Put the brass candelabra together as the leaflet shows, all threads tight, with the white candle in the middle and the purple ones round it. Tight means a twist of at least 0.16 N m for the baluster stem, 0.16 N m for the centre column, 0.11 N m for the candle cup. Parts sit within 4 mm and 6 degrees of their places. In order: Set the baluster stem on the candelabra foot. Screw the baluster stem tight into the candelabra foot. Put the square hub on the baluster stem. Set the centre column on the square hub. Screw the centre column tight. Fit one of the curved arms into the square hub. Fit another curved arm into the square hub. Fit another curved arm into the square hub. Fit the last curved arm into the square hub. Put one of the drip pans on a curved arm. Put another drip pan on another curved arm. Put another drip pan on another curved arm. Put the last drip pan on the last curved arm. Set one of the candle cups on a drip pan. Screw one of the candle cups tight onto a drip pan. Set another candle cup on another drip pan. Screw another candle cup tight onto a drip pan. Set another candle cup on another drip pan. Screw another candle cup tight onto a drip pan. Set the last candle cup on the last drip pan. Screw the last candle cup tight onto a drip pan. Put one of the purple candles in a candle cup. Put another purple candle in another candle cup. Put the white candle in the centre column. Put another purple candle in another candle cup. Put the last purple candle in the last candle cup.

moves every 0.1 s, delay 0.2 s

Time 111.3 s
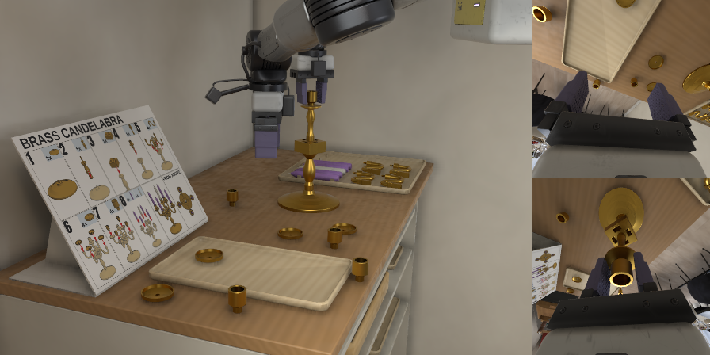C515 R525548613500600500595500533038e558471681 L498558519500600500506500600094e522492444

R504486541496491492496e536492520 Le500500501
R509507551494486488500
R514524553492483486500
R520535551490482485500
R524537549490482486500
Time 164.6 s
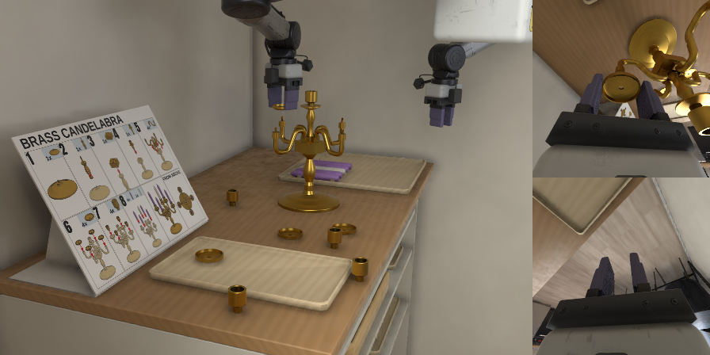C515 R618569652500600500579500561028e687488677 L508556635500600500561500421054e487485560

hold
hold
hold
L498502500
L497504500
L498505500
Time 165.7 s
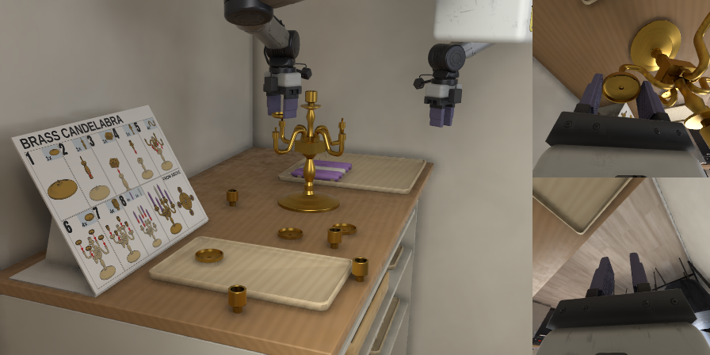C515 R617569652500600500579500561028e687488677 L507561635500600500561500421054e488488561

hold
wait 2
L500502500
L500504500
L500506500
L500505500
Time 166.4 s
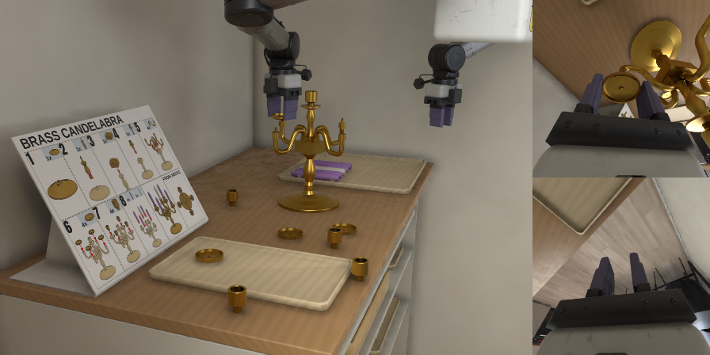C515 R617569652500600500579500561028e687488677 L507562635500600500561500421054e488488561

hold
hold
L500501500500500500514
L500501500500500500510
hold
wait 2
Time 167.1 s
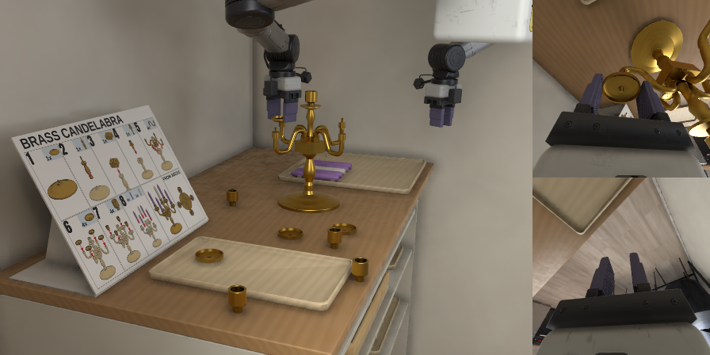C515 R617569652500600500579500561028e687488677 L507563635500600500561500421054e489489561

hold
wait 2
L496488495500500500503
L490478488
L477488473500501500500e482488471
L468509459500503500500e480497460
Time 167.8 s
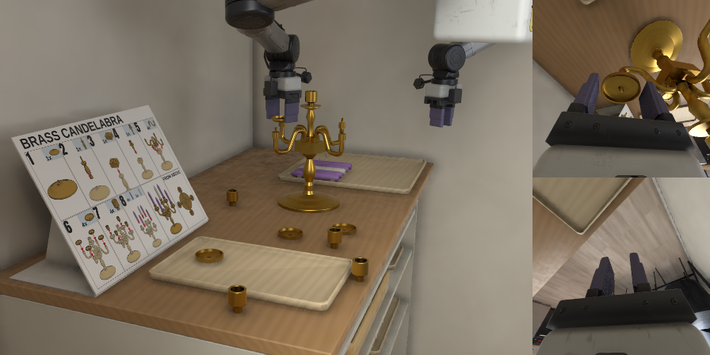C515 R618569652500600500579500561028e687488677 L507562635500600500561500421064e488488560

L465523450500504500500e481504455
L468527449500504500500e485508456
L471528450500504500500e488508455
L472528448500504500500e490506454
L474526446500504500500
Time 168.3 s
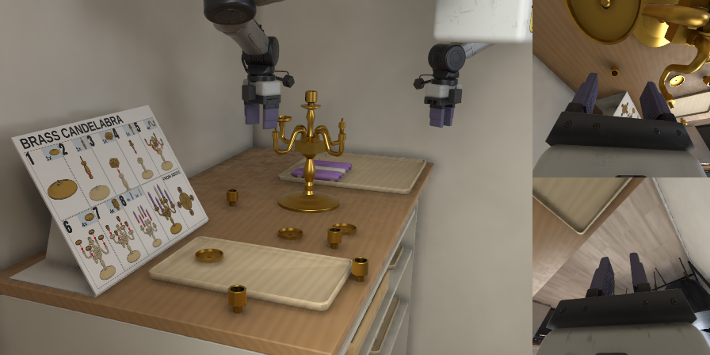C515 R617569652500600500579500561028e687488677 L492565615500600500557500418067e479487541

L475524444500504500500
L478523444500504500500
L480522443499504500500
L482519441499504500500
L484517440500504500500e502495456
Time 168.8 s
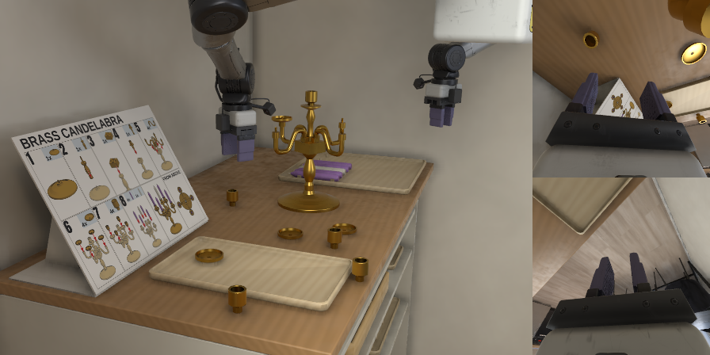C515 R617569652500600500579500561028e687488677 L479579586500600501551501414067e475490516

L487516438500504500500
L488514439500504500500
L491512437500504500500
L494511437500504500500
L497512437500503500500
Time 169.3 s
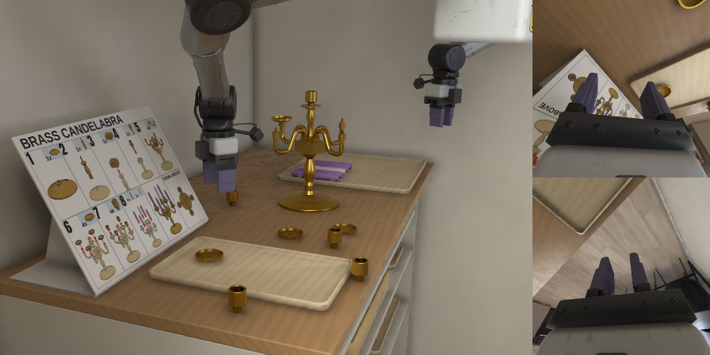C515 R617569652500600500579500561028e687488677 L471588555500600500544500410067e477488493

L500514439500502500500
L502521450
L502527465
L501525484
L501518494
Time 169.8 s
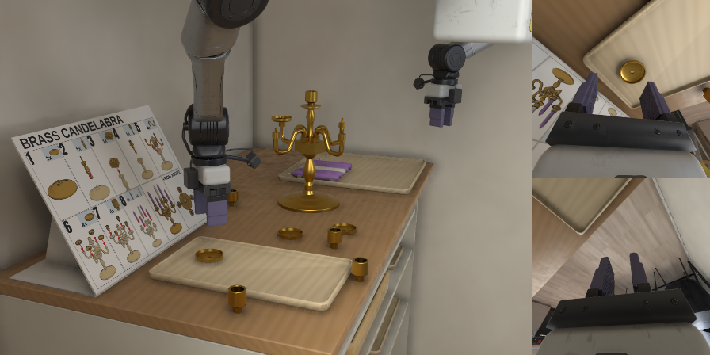C515 R617569652500600500579500561028e687488677 L470595523500600500540500408067e483486473

L500509499
hold
hold
hold
hold
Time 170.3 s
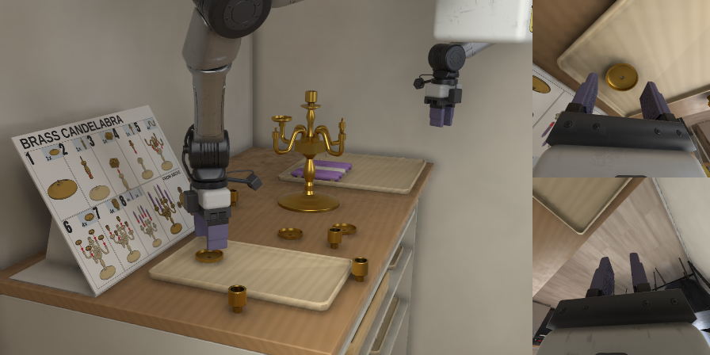C515 R617569652500600500579500561028e687488677 L470603519500600500540500408067e483489475

L498510499e497504509
L497519497
L498520498
L500515499
L500509500
hold
